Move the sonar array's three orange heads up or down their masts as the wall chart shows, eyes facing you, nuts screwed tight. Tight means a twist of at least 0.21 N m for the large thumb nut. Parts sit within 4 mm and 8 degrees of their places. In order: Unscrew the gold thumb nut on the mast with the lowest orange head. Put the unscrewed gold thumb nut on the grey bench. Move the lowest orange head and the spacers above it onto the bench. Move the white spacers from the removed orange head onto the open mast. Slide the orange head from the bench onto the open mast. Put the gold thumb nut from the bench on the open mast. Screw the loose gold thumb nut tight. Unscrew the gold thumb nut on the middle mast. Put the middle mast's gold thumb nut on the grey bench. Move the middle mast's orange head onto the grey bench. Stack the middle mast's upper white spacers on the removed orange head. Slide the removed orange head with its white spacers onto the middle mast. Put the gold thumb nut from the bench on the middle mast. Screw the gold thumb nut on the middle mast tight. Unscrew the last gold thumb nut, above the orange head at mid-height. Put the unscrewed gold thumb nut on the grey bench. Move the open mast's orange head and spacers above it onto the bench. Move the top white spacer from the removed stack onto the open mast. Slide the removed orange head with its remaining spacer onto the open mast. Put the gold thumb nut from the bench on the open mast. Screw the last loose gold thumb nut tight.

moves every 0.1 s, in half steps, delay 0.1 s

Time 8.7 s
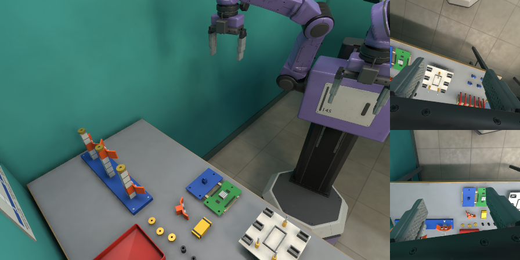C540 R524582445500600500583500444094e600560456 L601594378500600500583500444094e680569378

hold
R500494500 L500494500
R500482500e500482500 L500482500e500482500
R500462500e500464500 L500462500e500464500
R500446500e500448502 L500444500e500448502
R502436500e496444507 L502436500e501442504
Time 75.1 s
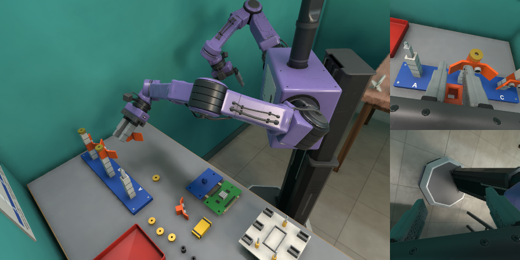C540 R540645496549587496584452475094e566575560 L423637406441554440429500570027e505582378

L502490379e518480401
L504498371e523486396
L505498375e528492402
L504502390e528498414
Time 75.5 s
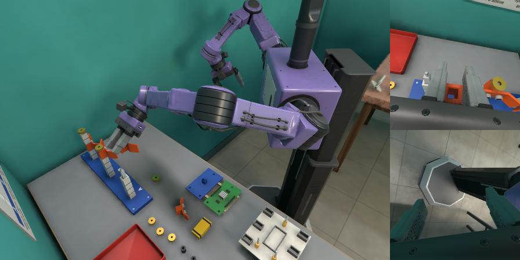C540 R540645496549587496584452475094e566575560 L423635386441554440429500570027e508577362

L503512419
L502522450
L500520479
hold
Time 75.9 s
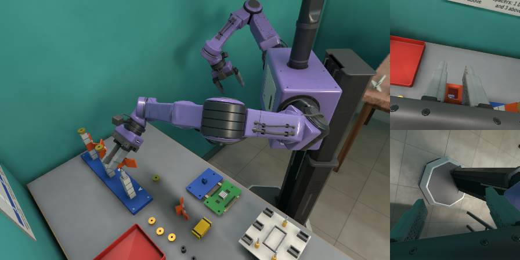C540 R540645496549587496584452475094e567575560 L423637372441554440429500570027e512578350

L500502500
hold
hold
L500510500
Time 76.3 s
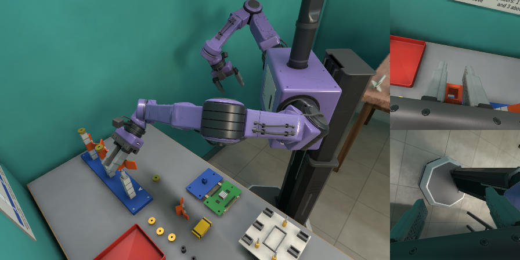C540 R540645496549587496584452475094e567575560 L423638372441554440429500570027e511578350

L500522500
L500534500
L500538500
L501544498e489522501
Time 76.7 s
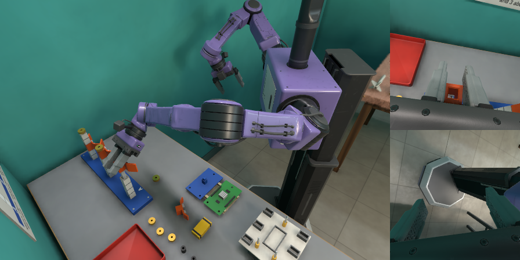C540 R540645496549587496584452475094e566575560 L423642372441554440429500570027e511579350

L502550501
L497546501
L499532502
L499516502
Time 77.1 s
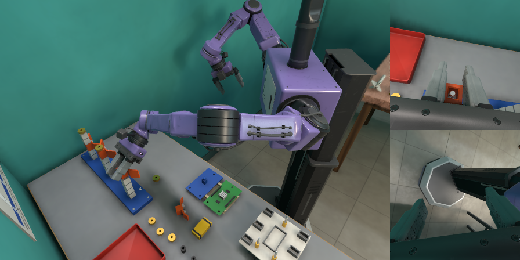C540 R540645496549587496584452475094e566575560 L424649371441554440429500570027e509583351

hold
hold
hold
L497500501501500498519
hold
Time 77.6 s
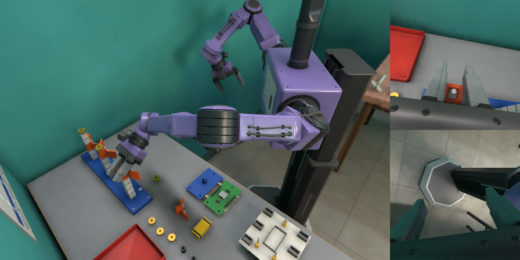C540 R540645496549587496584452475094e566575560 L424651371441554440429500570027e509583351

hold
hold
L505490504
L511474510
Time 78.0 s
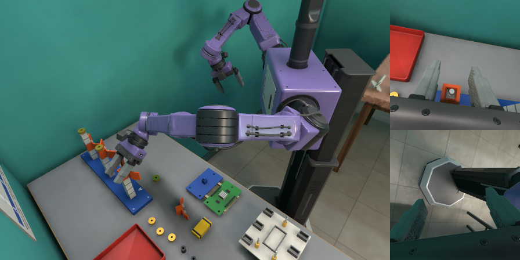C540 R540645496549587496584452475094e566575560 L423651372442555440429500570046e508583351

L525454525
L546442546e515462505
L559442559502500501500e515458511
L561456560506496502500e514464515
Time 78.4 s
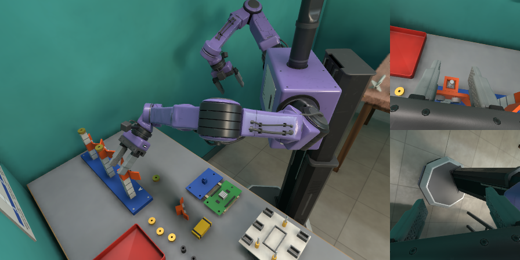C540 R540645496549587496584452475094e566575560 L428643377441555440429500570046e510579351

L551484550524484504504e509476511
L541518541553464505500e505494497
L535546535576446506500e501508485
L532564531587434505500e499518477
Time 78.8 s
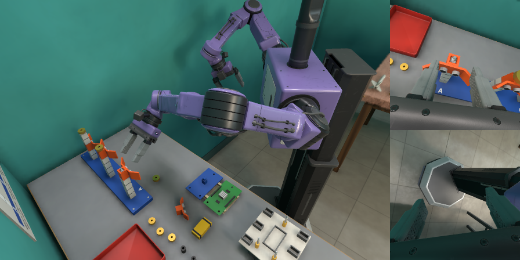C540 R540645496549587496584452475094e566575559 L437641386447564445421486560050e512574353

L532572529585426503500e497524476
L532572531581422497500e495528477
L532572531576416491500e494532479
L531570533569414487500e494532481
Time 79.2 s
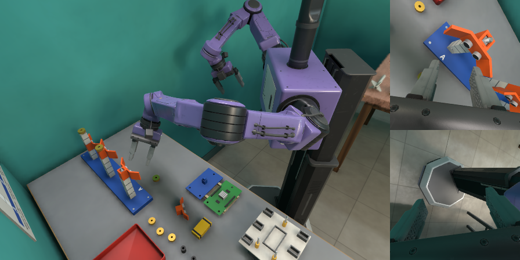C540 R540645496549587496584452475094e566575560 L443654391466587465406467507050e512578349

L532570531565410481500e490536484
L532568531559408475500e490538486
L529572528549418474500e489542490
L522578522533440477500e487546496
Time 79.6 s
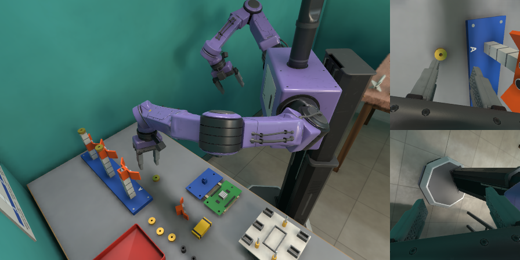C540 R540645496549587496584452475094e566575560 L448666397490599489417486446050e510584346

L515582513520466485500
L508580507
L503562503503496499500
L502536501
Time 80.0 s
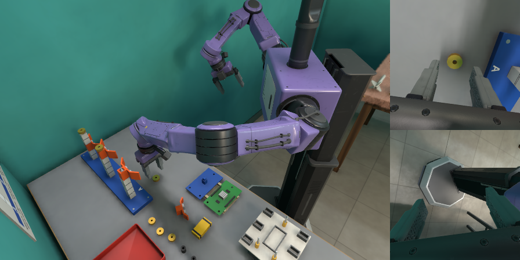C540 R540645496549587496584452475094e566575560 L451680399500600500430500429050e508591346

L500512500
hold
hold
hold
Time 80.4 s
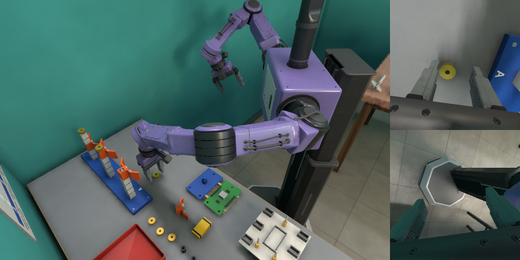C540 R540645496549587496584452475094e566575560 L451683399500600500430500429050e507593347

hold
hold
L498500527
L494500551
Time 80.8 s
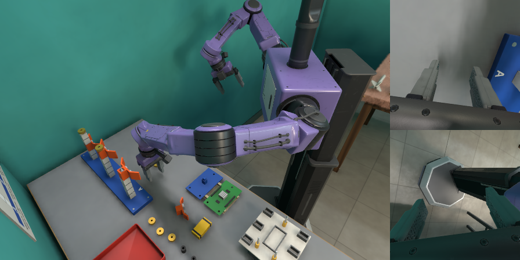C540 R540645496549587496584452475094e566575560 L451683399500600500430500429050e507593347

L492500571
L490500568e481510551
L495500549
hold
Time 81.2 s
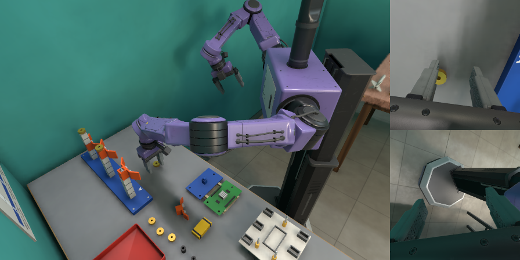C540 R540645496549587496584452475094e566575559 L449683411500600500430500429050e504594355

hold
hold
hold
L498500512
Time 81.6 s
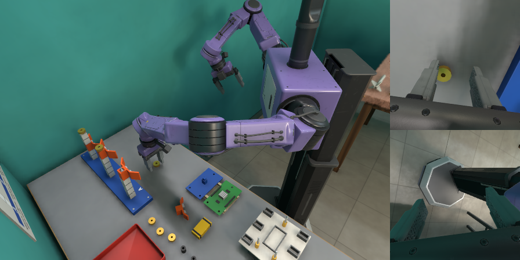C540 R540645496549587496584452475094e566575560 L449683412500600500430500429050e503595357

L498500525
L499500535
L499500535
L500500525
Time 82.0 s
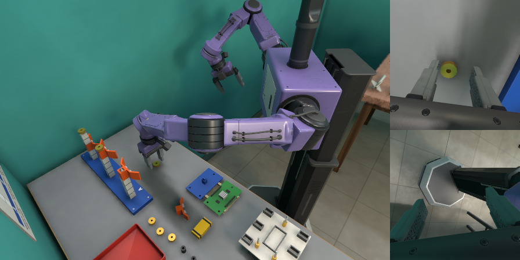C540 R540645496549587496584452475094e566575560 L449683416500600500430500429050e503595360

hold
hold
hold
hold
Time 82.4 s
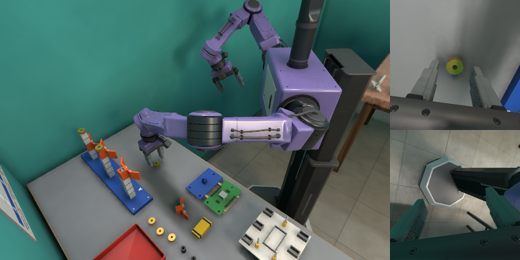C540 R540645496549587496584452475094e566575560 L449683418500600500430500429050e502595363

hold
L500514500
L500528500
L500534500
L498526499
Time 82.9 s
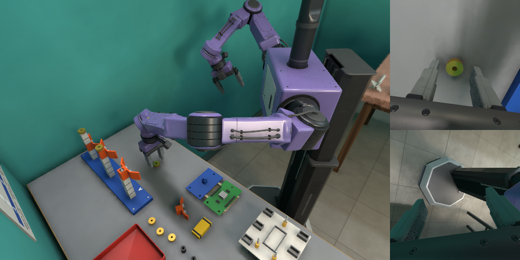C540 R540645496549587496584452475094e566575560 L449685418500600500430500429050e502596363

L500516500
L500510500500500500460
L500504500500500500460
L500500500500500500460
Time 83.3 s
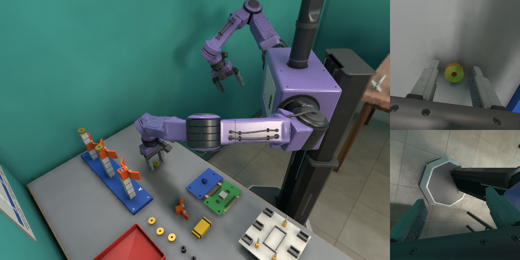C540 R540645496549587496584452475094e566575560 L449689418500600500430500429049e501598364

L500500500500500500490
L500496500500500500490
L500476500500500500490e503494490
L500448500
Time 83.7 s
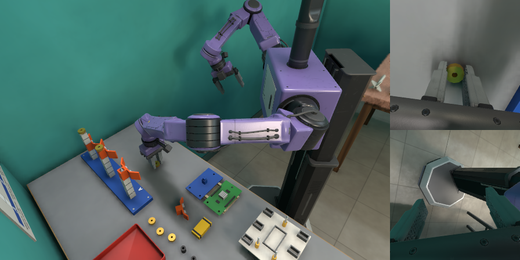C540 R540645496549587496584452475094e566575560 L449689418500600500430500429027e501598364

L500414500
L500388500
L500374500e520440485
L500368500e521442488
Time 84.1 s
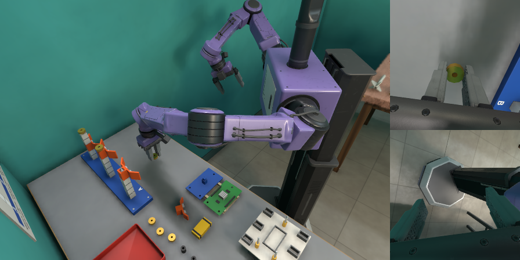C540 R540645496549587496584452475094e566575560 L449674418500600500430500429027e503592361

L501368498e520448490
L497372495501498498500
L494390485501492498500
L489414475500478500500
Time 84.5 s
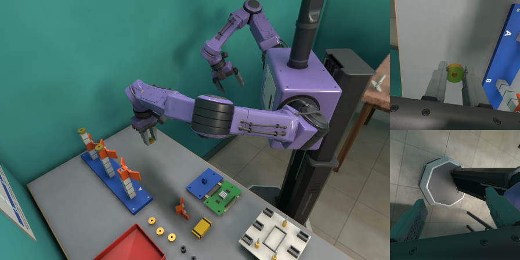C540 R540645496549587496584452475094e566575559 L448651418500600500430500429027e507582359

L484442465500442500500
L481464460500404500500e515470501
L477478455501380498500e513472504
L476488450498372499500e511476504
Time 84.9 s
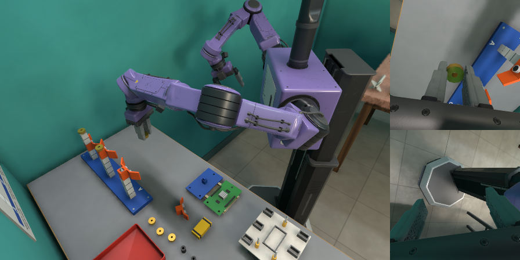C540 R540645496549587496584452475094e566575560 L446641412500600500462500407027e510575359

L474494443498370499500e511478504
L473498441500370500500e511480504
L472498438500370500500e509484505
L470498438500370500500e508486509
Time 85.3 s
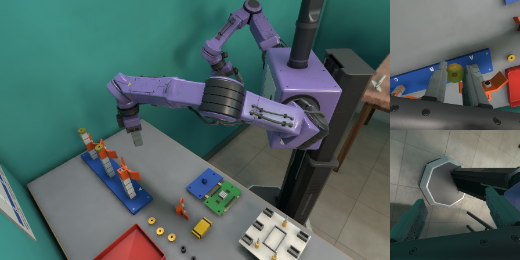C540 R540645496549587496584452475094e566575560 L441640402500600500539500408027e512571359

L470498438500370500500e505490510
L470500438499370502500e503492511
L471500440499370502500e501494511
L472498438497370501500e498498514
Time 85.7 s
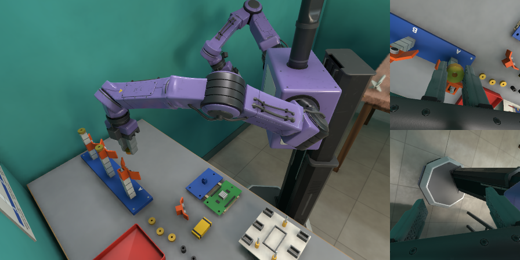C540 R540645496549587496584452475094e567575560 L436640391500600500593500463027e513570361

L472500438500370500500e493504515
L472502443500374500500e491508514
L478512453500400500500
L485522468500434500500
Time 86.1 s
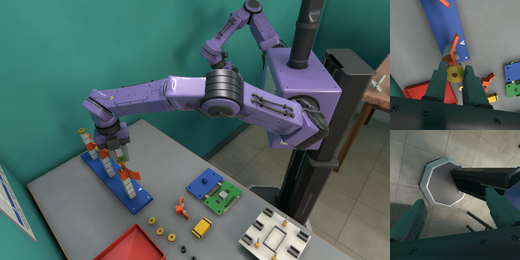C540 R540645496549587496584452475094e567575559 L431641381500600501592500539027e512570363

L493520483500466500500
hold
L500502500
hold
